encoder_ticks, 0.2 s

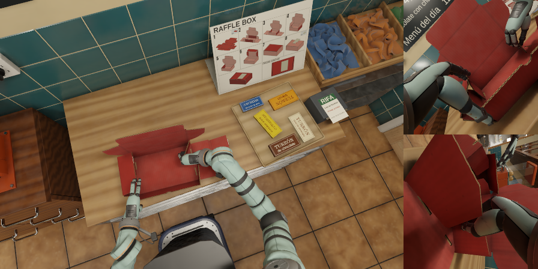R joints 18 22 -13 105 74 -77 -47, 480 -128 39, 51 7 -86, 10 99 14, 0, tips 15 36 104, 17 46 105, 3 41 104. L joints -2 11 -32 134 5 -71 41, 388 75 93, 47 -13 -87, -84 23 -49, 81, tips 12 11 103, 18 -90 104, 3 -90 105. Torso joints 309. Base. Camera 256 -112 1010, 28 -10 -95, -33 -94 1
2248,2296,1899,3247,2888,1173,1511,0,15,36,104,17,46,105,3,41,104,2023,2175,1680,3575,2102,1236,2510,81,12,11,103,18,-90,104,3,-90,105,309,0,0,2048

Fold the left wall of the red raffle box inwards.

2251,2293,1897,3230,2891,1179,1494,0,7,67,84,15,21,91,4,31,99,2026,2175,1682,3573,2106,1234,2510,81,12,11,103,19,-89,104,4,-89,105,308,0,0,2048
